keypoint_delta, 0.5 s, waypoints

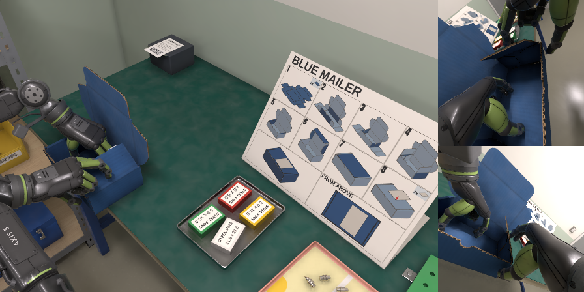R -287 631 538, 41 87 29, 70 -50 51, 74, tips 15 3 124, 23 92 125, 6 91 125, -10 40 66, -22 39 60. L -323 689 665, 1 100 1, -97 1 23, 73, tips 16 -1 124, 24 -89 125, 6 -90 125, -10 -40 64, -22 -40 58. Base. Camera 1506, 0 69 73, 100 0 0

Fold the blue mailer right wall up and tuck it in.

R500500507504496504494504497t499503500i500495500m500497500r500501500l501500500 L496522500500498497492501499t500496500i500500500m500500501r500500499l500500500 B500500500
